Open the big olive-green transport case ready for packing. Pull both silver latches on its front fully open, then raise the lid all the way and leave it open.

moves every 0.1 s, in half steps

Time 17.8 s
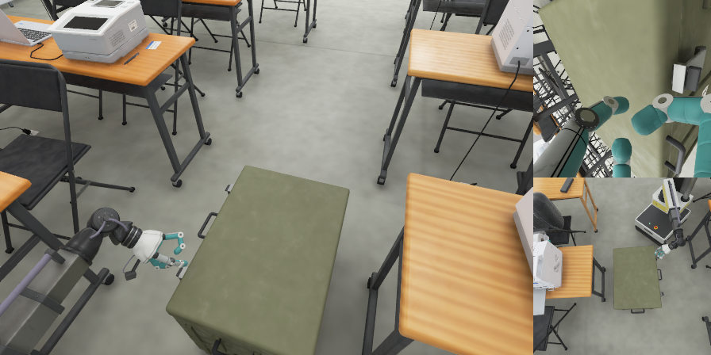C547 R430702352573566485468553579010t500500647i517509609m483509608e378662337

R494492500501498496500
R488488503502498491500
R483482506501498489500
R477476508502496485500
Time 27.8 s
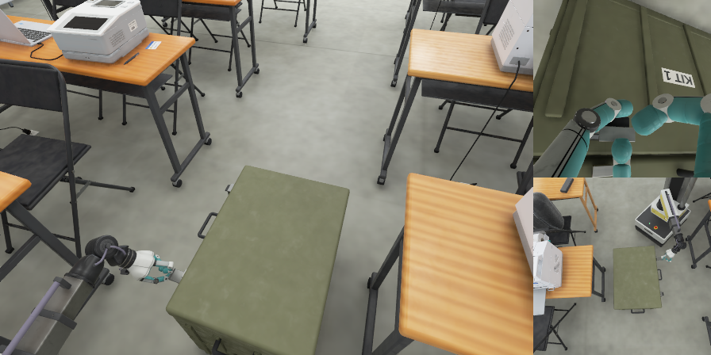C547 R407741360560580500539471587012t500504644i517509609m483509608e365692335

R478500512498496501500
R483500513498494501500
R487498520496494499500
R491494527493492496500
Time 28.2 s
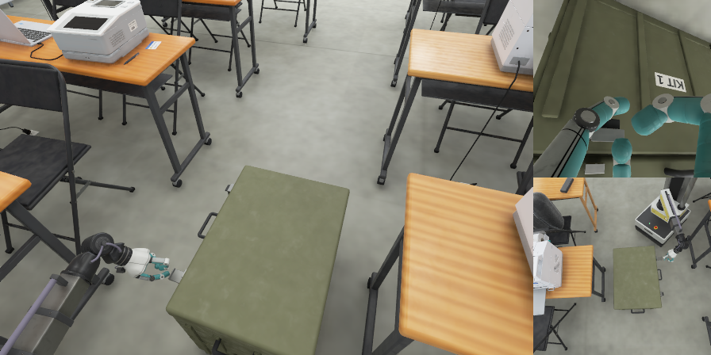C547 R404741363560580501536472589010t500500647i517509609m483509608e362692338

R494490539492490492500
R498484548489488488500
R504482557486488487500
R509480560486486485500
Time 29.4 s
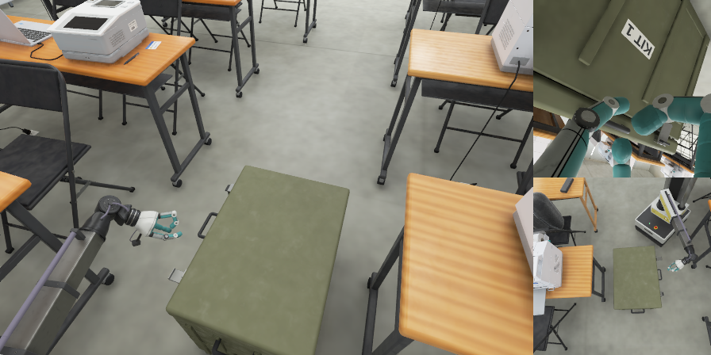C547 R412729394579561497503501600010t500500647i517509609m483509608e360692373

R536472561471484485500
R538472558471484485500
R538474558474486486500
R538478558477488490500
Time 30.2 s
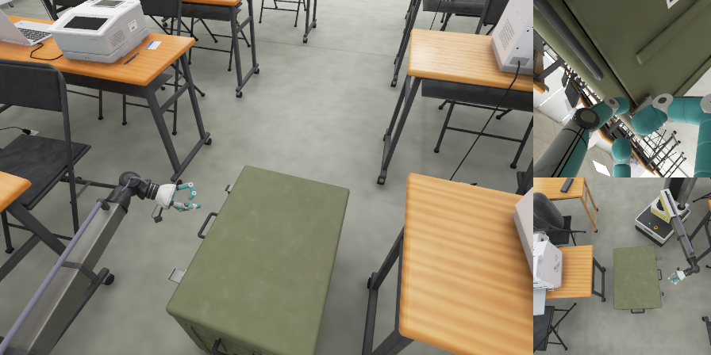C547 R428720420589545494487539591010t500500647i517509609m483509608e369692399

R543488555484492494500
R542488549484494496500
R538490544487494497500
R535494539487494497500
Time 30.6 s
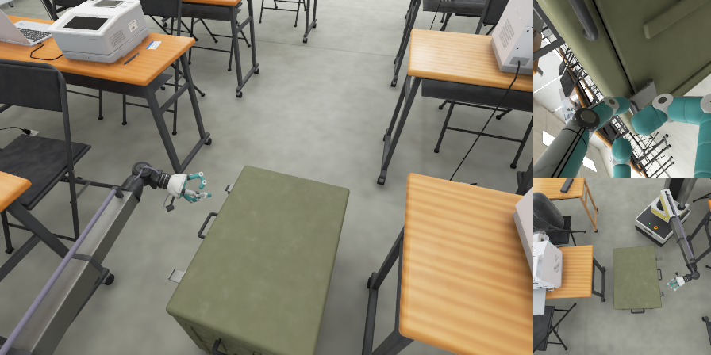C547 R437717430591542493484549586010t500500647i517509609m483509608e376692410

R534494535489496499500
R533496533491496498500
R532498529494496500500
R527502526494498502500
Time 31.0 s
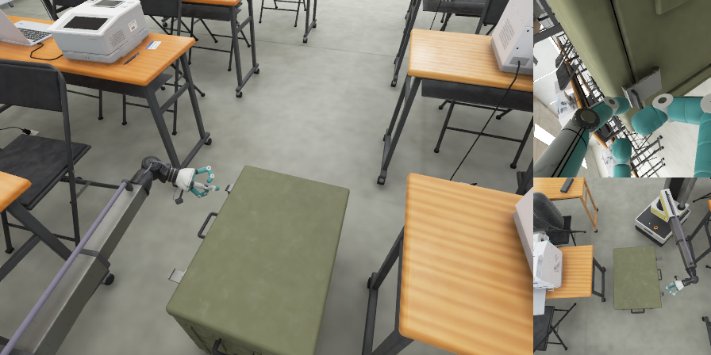C547 R443717436591540493482555582010t500500647i517509609m483509608e382692417

R524504523497498503500
R522504521497498503500
R520504515497498503500
R520504513497498503500
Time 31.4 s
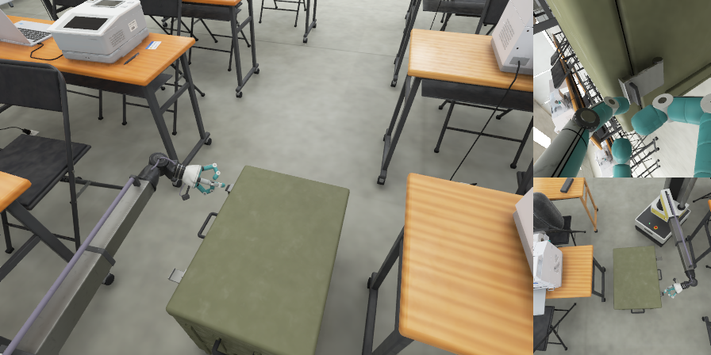C547 R448718441590542493480557580010t500500647i517509609m483509608e387692422

R518504508
R516506506499500502500
R510504506499500502500
hold
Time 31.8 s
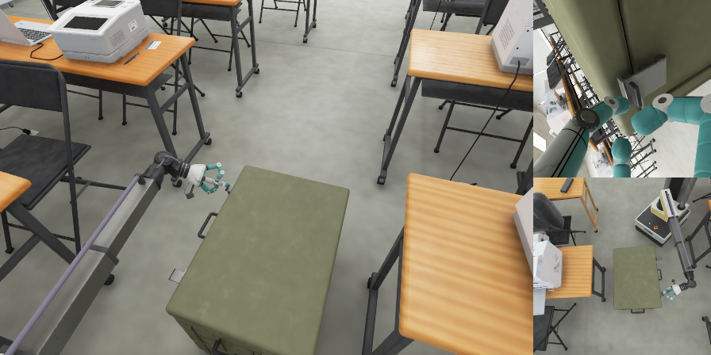C547 R452719443590544492479558579010t500500647i517509609m483509608e390692423

hold
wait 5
R501502502501500502500
R501504502
R502508501501500504500
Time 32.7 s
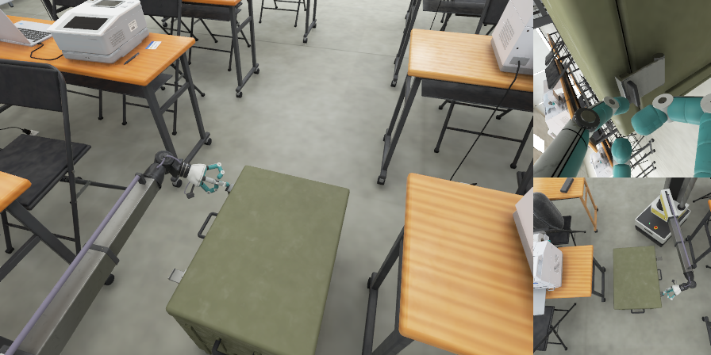C547 R452719443589544493478558579010t500500647i517509609m483509608e391692424

R502510501502500506500
R502512499502500506500
R500510500503500505500
R496508499505502505500
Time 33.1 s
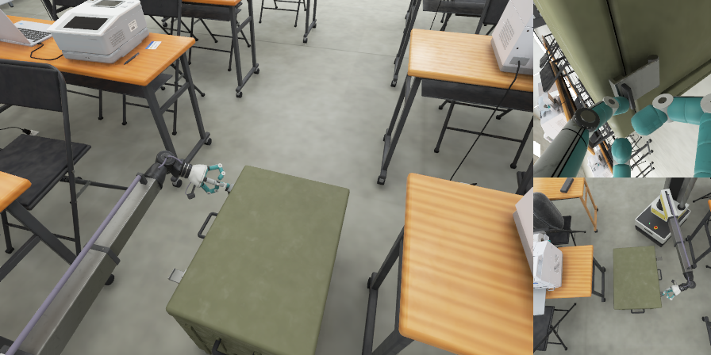C547 R452721443588547493476556580010t500500647i517509609m483509608e392692423

R494510500509504504500
R492510500511506503500
R489512499514508505500
R487514499516510504500t500503498
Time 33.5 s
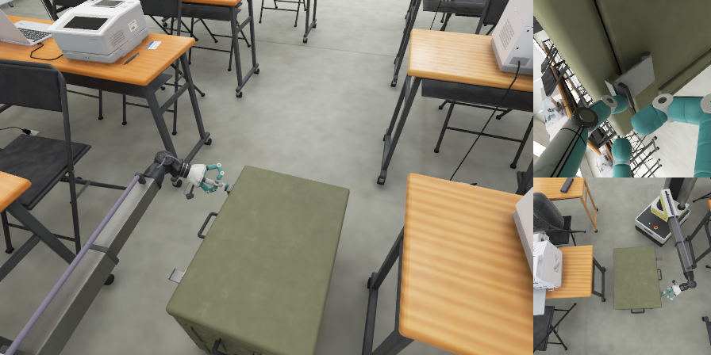C547 R450721444587548494478549584011t500498648i517509609m483509608e390692424

R487514499518510506500
R490516503520510505500
R493514504520510505500
R493514504522512507500
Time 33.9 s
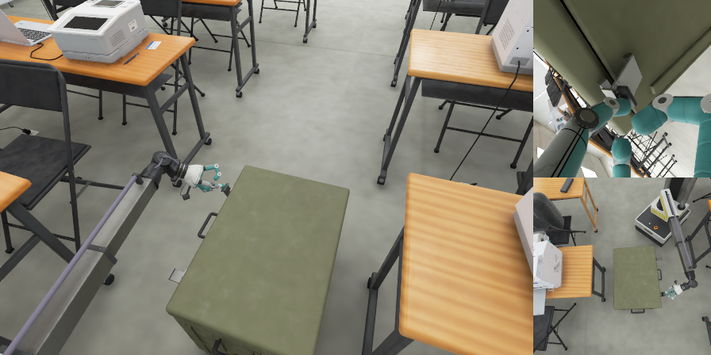C547 R446723445586551495483537591011t500503645i517509609m483509608e388692423

R493514504524514506500t500498502
R493514504525514508500
R493516506523514509500t500496503
R495516503523514509500t500495503
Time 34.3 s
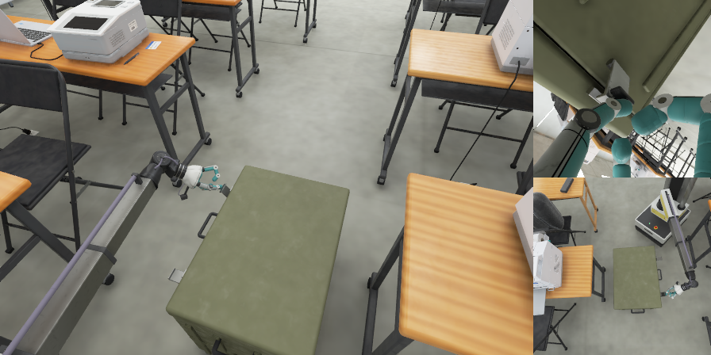C547 R444726446583556496490521597012t500504644i517509609m483509608e387692424

R494516502523514509500t500494504
R496516499523514509500t500494504
R497518497523516510500t500493504
R499518496521516511500
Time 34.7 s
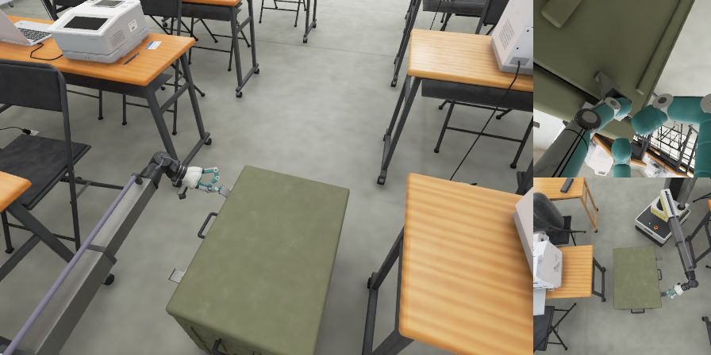C547 R442730446579561498499504600011t500503646i517509609m483509608e388692423

R499518498521516511500t500492504
R501518498519516511500
R503516495519516510500t500491504
R503516495517516510500
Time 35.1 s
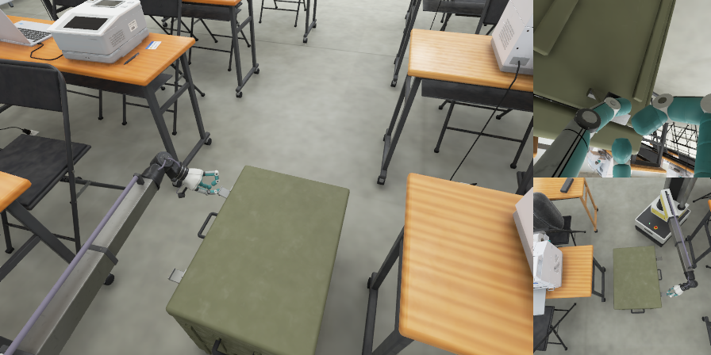C547 R441733447574567499510490599011t500502646i517509609m483509608e389692423

R502516493517516510500t500491504
R505516495515516511500t500491504
R507514494515514511500t500491504
R507514494513514511500t500492504
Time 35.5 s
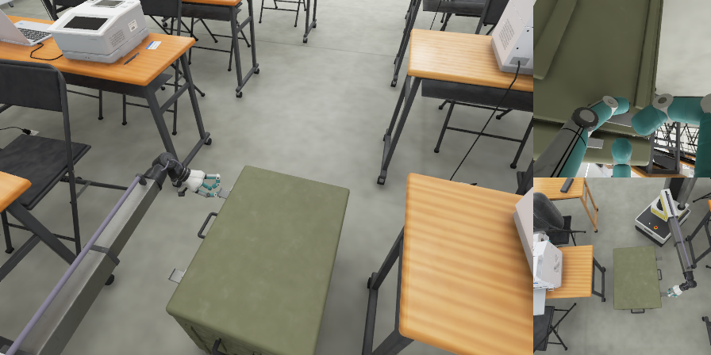C547 R440737446569572500521480596010t500499647i517509609m483509608e392692422

R507510494513512509500
R507506496507508504500
R507502496502504501500
Rt500496502
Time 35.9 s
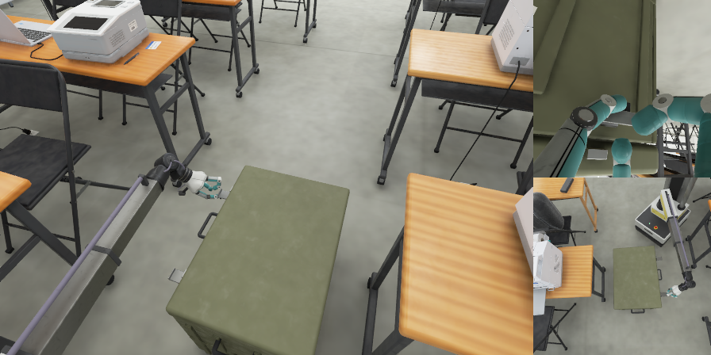C547 R441738446566575501527476593012t500497648i517509609m483509608e394692422

R507498494t500497502
Rt500498501
R507500496502504501500t500498501
R509504496505506503500t500499501
R509506496505508505500t500499501
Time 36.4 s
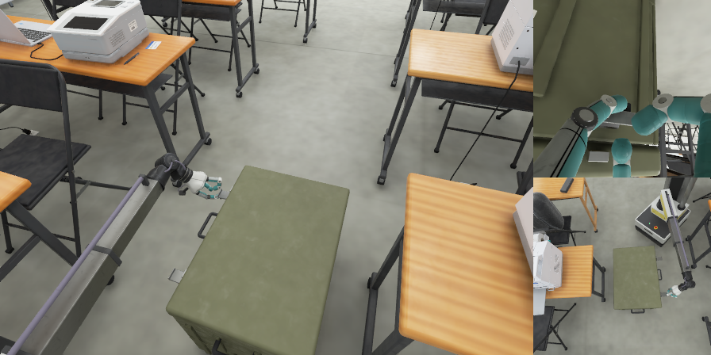C547 R441739446565576501528475593011t500497648i517509609m483509608e394692422

R510506497505508505500
Rt500499500
hold
Rt500501499
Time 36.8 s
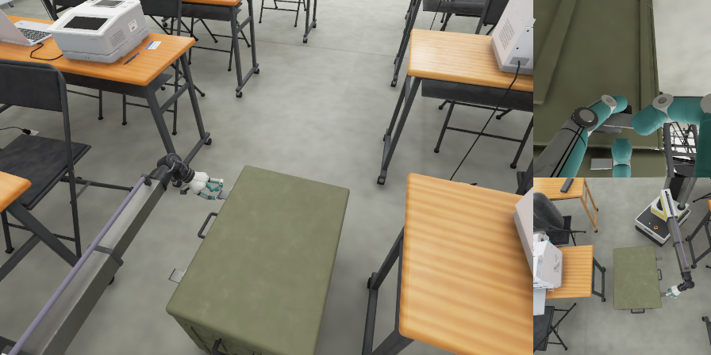C547 R441740446563578500533473590011t500497648i517509609m483509608e396692422

hold
R505498497500502500500t500502499
R507502496503504503500t500503499
R509504496507508504500
R512506497508510506500t500502499
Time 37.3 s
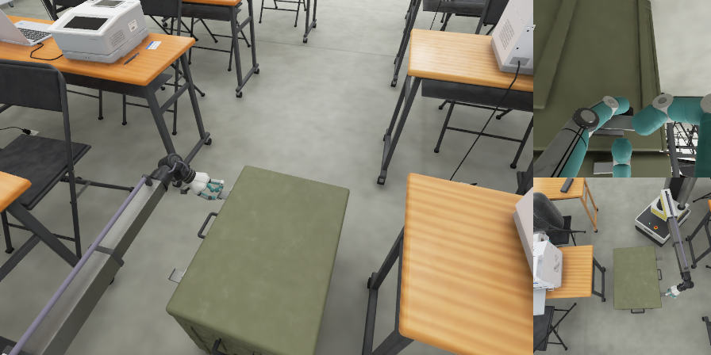C547 R442741446561579501537471588010t500500647i517509609m483509608e397692421

R512506497508510506500t500501500
R510504497
Rt500499501
R508500498t500498501
Rt500497501
R506500498t500497502
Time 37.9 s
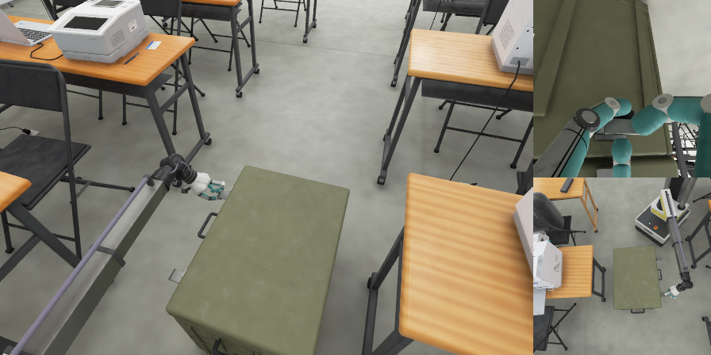C547 R442742446559581501540469586011t500502645i517509609m483509608e399692421

R500498500t500496502
R492498502
R484498502499500498500t500496502
R478496504498498499500
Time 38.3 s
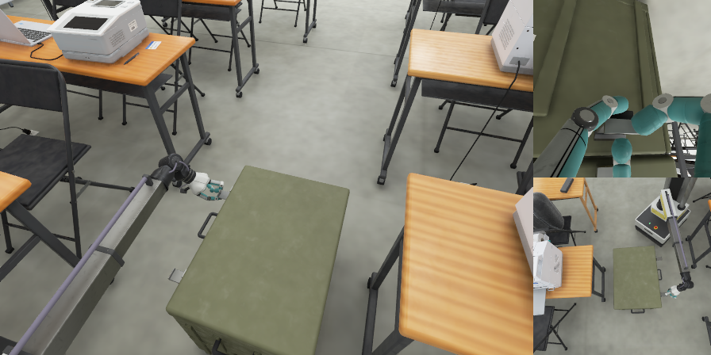C547 R440741446560580501540469586010t500499647i517509609m483509608e397692421

R472496503495494497500t500501500
R468496504495492497500
R469496500493492498500
R474496496491492498500
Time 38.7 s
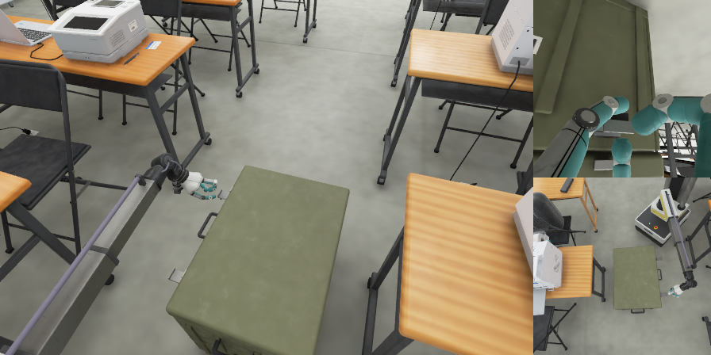C547 R434741446561579500535473590010t500500647i517509609m483509608e391692422

R480498495491492498500
R484498494493492498500
R491498496496496499500
hold
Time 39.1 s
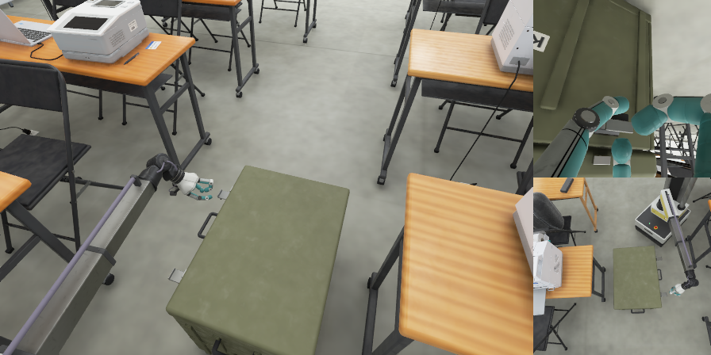C547 R431740446562578500531476592010t500500647i517509609m483509608e387692421

hold
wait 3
R502496499
R502486499e502486499
R500470500e500470500
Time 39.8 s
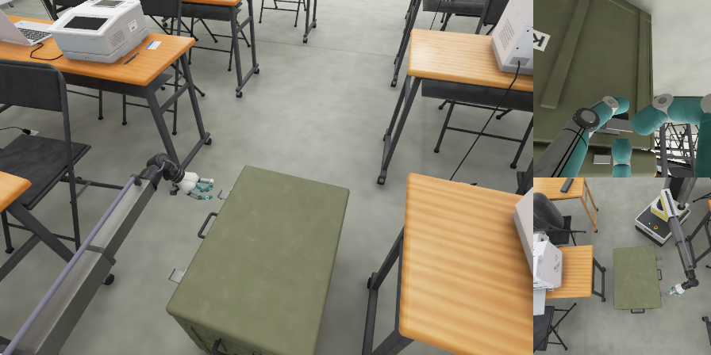C547 R431740446562578499531476592010t500500647i517509609m483509608e387691422

R500454500e498460499
R500442500e494452500
R500440500e494452500
R500442500e496454499
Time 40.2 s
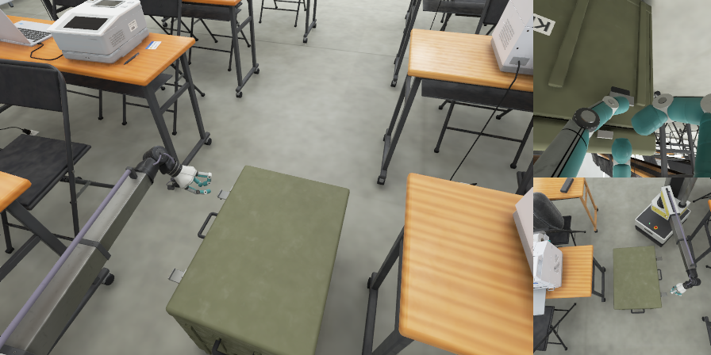C547 R431729446563578499531476592010t500500647i517509609m483509608e387681422

R500444500e498454499
R500444500e498454499
R500446500e499454498
R500446500e499454498
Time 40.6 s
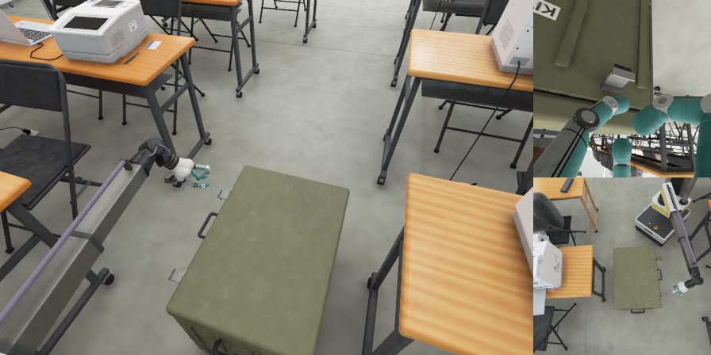C547 R431719446563577499531476592010t500500647i517509609m483509608e387671422

R500454500e504454499
R500466500e506462498
hold
hold
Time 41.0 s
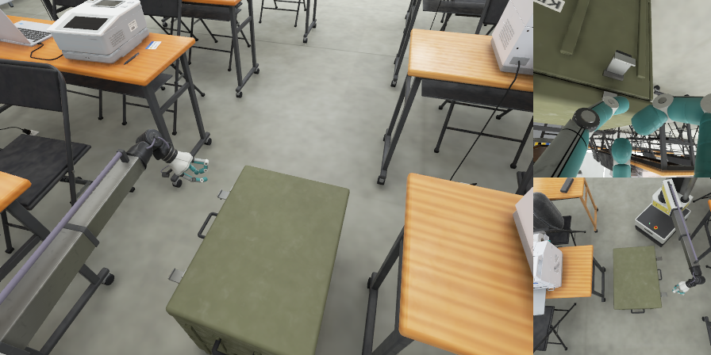C547 R431712446562579499531476592010t500500647i517509609m483509608e387664422

hold
hold
hold
Rt500495502i501501505m499501506
Rt500473507i510506523m490506524
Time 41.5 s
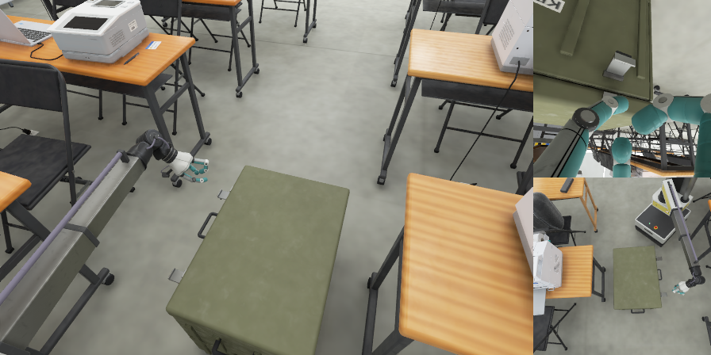C547 R431713446562578499531476592012t500497648i517510611m483510611e387664422

Rt500446507i531518537m469518538
Rt500430499i546527533m454527533
Rt500447495i542524517m458524517
Rt500467492
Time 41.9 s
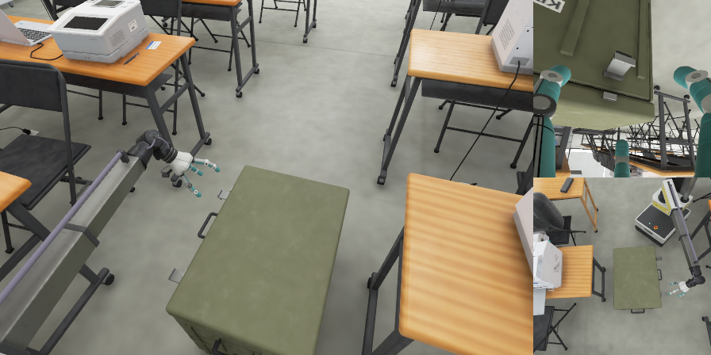C547 R431713446562578499531476592129t500427650i562536648m437536649e387664422

Ri513507498m488507498
Rt500494497
Ri502502499m498501499
R499500496498496501500t500503499i496498499m503499499
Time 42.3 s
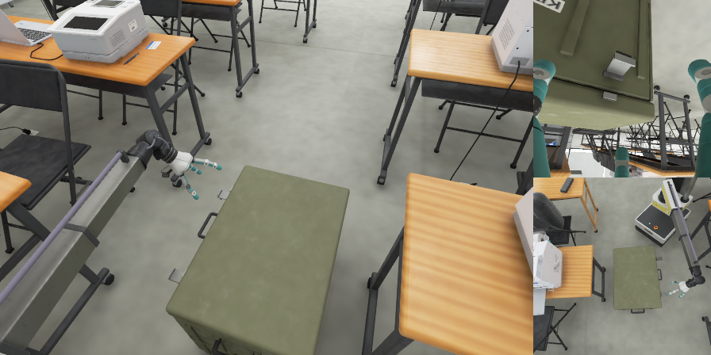C547 R431713446562578499531476592142t500418647i570540647m430540647e387664422

R498498494494494500500t500507500i493496500m506497500
R497498490490490501500t500510500i491495500m508495500
R497498490488490501500t500511500i491495500m509495500
R499498488487488499500t500509500i491495500m509494500
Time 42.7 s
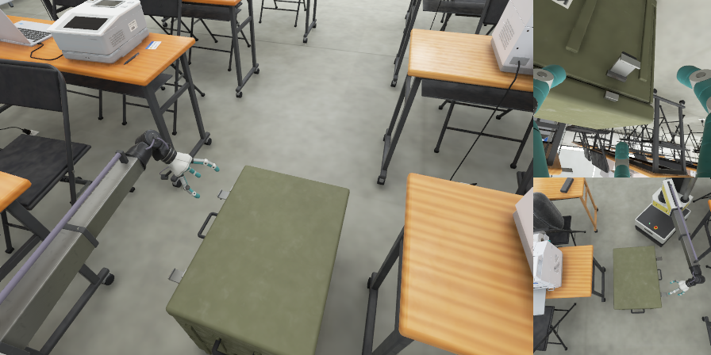C547 R431712444562579498525483595122t500430647i559534647m440534647e387664421

R497500488487488499500t500507500i491495500m509495500
R496500485485486500500t500506500i490494500m509495500
R496500485485486500500t500506500i490494500m510495500
R497500482484484500500t500507500i490494500m509495500
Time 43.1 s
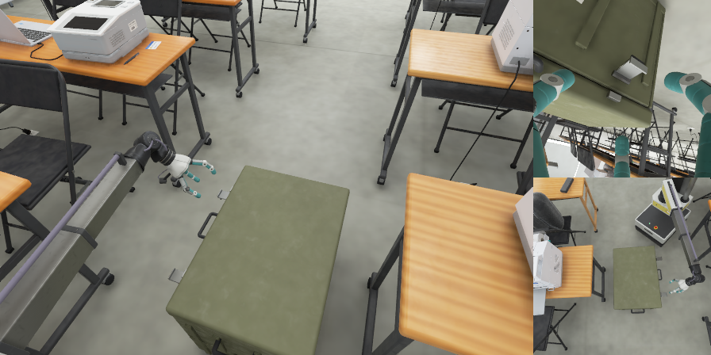C547 R430712441562578496515493599100t500438647i548528647m451528647e386664419

R497500482484484500500t500507500i491495500m509494500
R497500480482484501500t500508500i490494500m510494500
R497500480482482501500t500508500i490494500m510494500
R496500478482482501500t500509500i490494500m510494500
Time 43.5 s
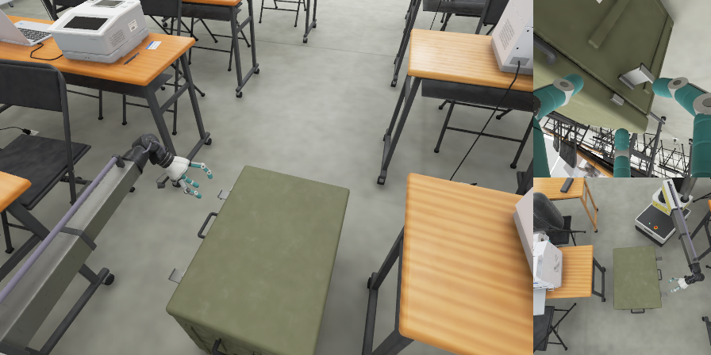C547 R429712437562578494502506600076t500448647i537521647m462522647e386664416

R498500476480482501500t500508500i490494500m510494500
R498500476480480501500t500509500i490494500m510494500
R500500475480480503500t500510500i489494500m511494500
R499500473478480504500t500511500i489494500m511494500
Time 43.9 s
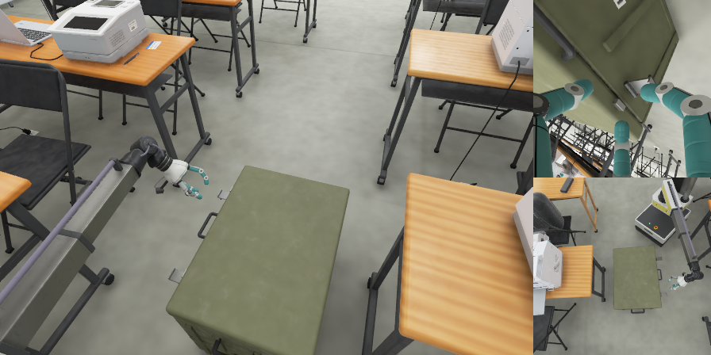C547 R429712431562578491488520597051t500459647i525514647m474515647e385664413

R498502476478480504500t500511500i490494500m511494500
R498500476478478504500t500511500i495497500m506497500
R499500473478478504500t500511499i496498499m505497499
R499500471478478504500t500511499
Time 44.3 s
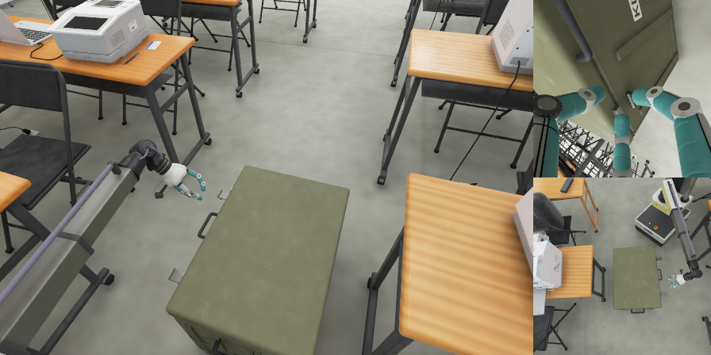C547 R429712426561578489473534590030t500473647i518510647m482510647e385664409

R499500473478478504500t500501500i497498499m503498499
R499500473478478504500t500507497i487493494m513493494
R499502473479480506500t500501500i499500500m501500500
R499502471479480506500t500504501i502501501m498501501
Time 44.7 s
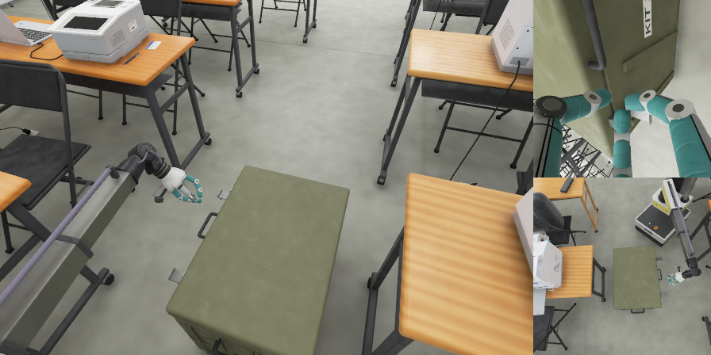C547 R428712420560579486458546578016t500478645i511507644m489507644e385664405

R498502469479478506500t500501502
R498502469479476506500t500501500i502501501m498501501
R500502469479478507500t500508496i490494495m510494495
R503502470481478507500t500502500i501500500m499500500
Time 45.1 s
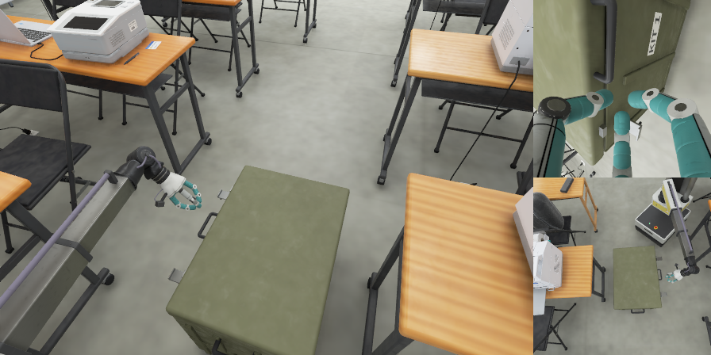C547 R428713414559579484444554563013t500483645i511507644m488507644e386664400

R504502468481480507500
R505504470483480506500
R506504474484482508500
R506502476486484508500i501501501m499501501
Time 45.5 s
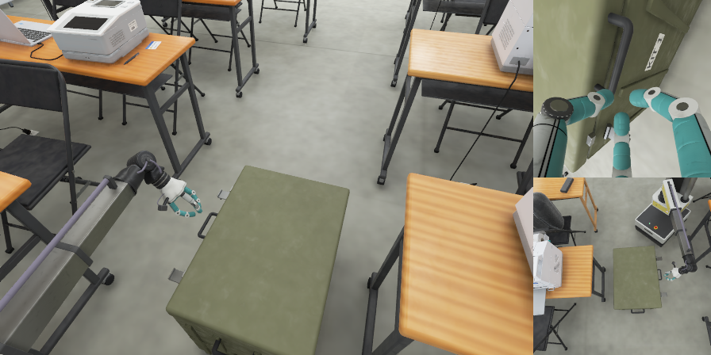C547 R429714408557580482433558548021t500481647i516509646m484509646e387664395

R507502480487484507500
R506502482489486507500
R506504484491488506500
R506504484493490506500
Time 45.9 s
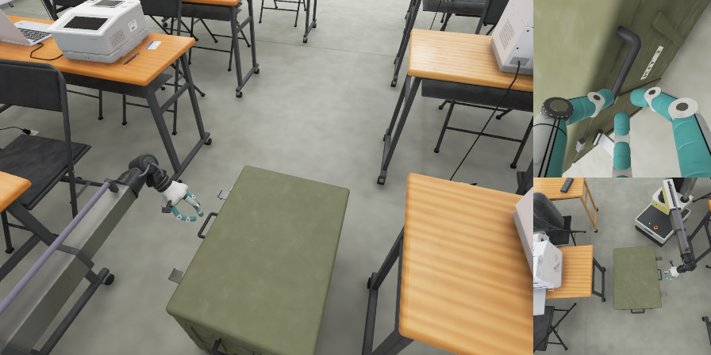C547 R430714404555582482427557537022t500481647i516509647m483509647e389664392

R507504486493492506500
R507506488495494505500
R508506490497494505500
R506506492498494507500
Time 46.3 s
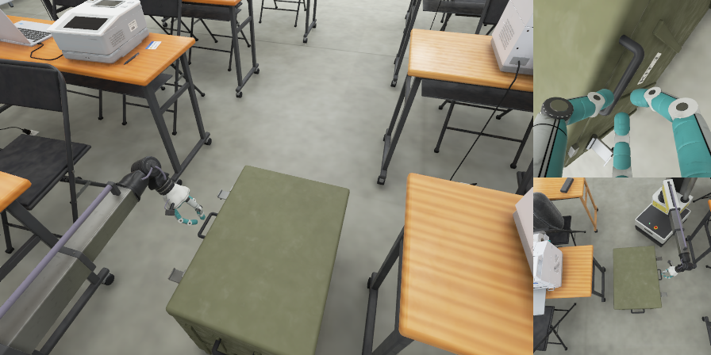C547 R432715402552583482423555531022t500481647i516509647m483509647e392664389

R507506494498496507500
R507506494500496506500
R504504493500496506500
hold
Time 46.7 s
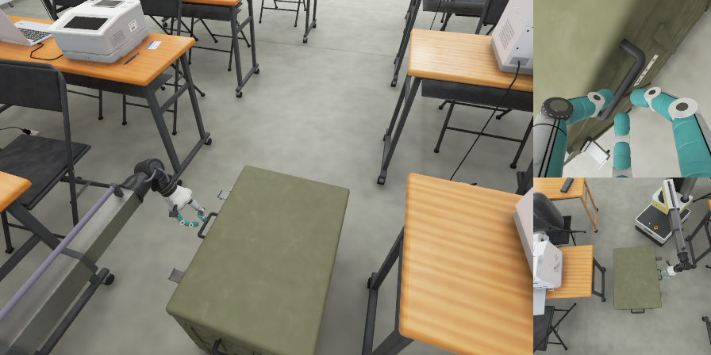C547 R433717400549585483419552528022t500481647i516509647m483509647e394664388

R502502499
hold
R500500500
hold
R498502501501500502500t500496500i503502500m497502500
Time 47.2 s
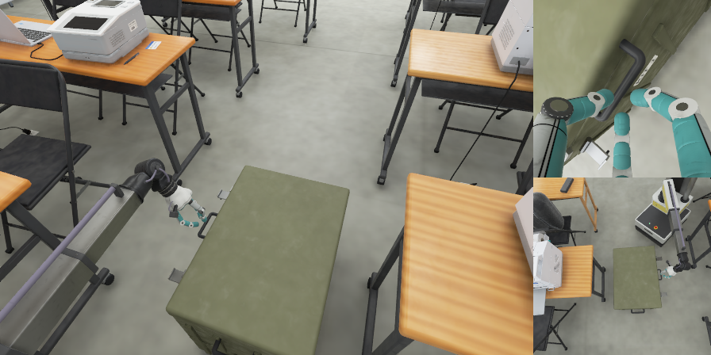C547 R433717400549585483419552528022t500481647i516509647m483509647e395664388

R499504502502502506500t500494500i505503500m495503500
R499506502502502508500
R502508499504500509500
R505510497504500509500
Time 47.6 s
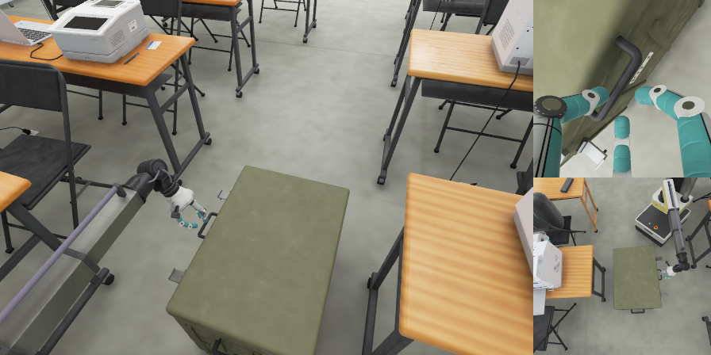C547 R433718401544588484417547530033t500475647i521512647m479512647e397664387

R509512496505500511500
R508514498504500514500
R508514498506500515500
R508514500506500517500
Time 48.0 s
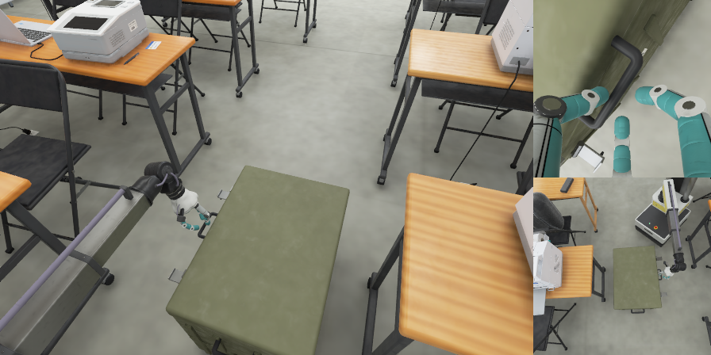C547 R434721400535593488413538532034t500475647i521512647m479512647e402664385

R508512498506500517500
R506510498505500517500
R505508497504500514500
R503506497505500511500
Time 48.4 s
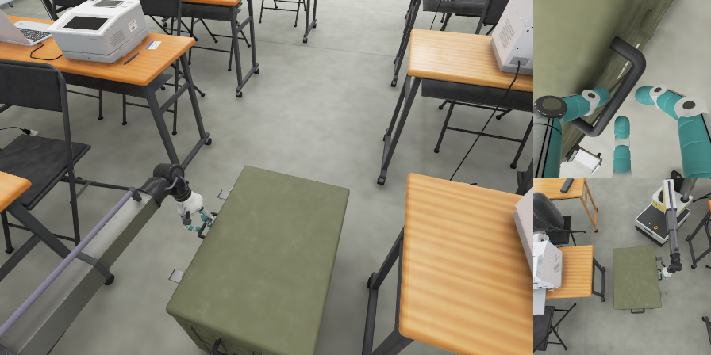C547 R435723400525596491409527533033t500476646i521512647m479512647e409664383

R501504498504500507500
R501502498502500506500
Rt500498501
Rt500497501
hold
Rt500498501i499500500m501499500
R504500499500500500500t500503500i496498500m504498500
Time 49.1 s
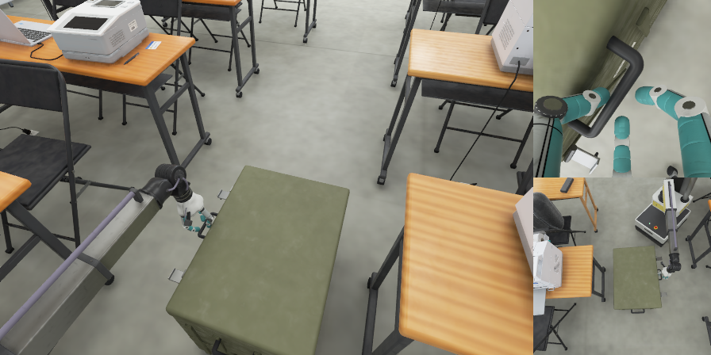C547 R434724400523597492409524533033t500476646i521512647m479512647e410664382

R504498499499500498500t500505500i495497500m505497500
R504498499499500496500t500505500m505497500
Rt500498500i495497500m505497500
R502500499499500498500i495497500m505497500
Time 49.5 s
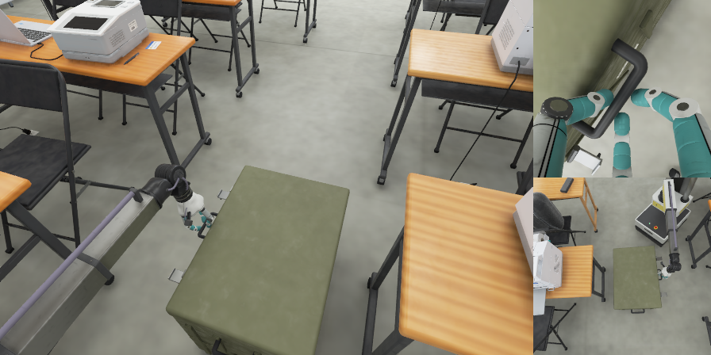C547 R435723400524597491409526533022t500481647i516510647m484509647e410664382

R504500499499500498500i495497500m505497500
R504498499i495497500m505497500
R504498499499500498500i495497500m505497500
Ri495497500m506497500
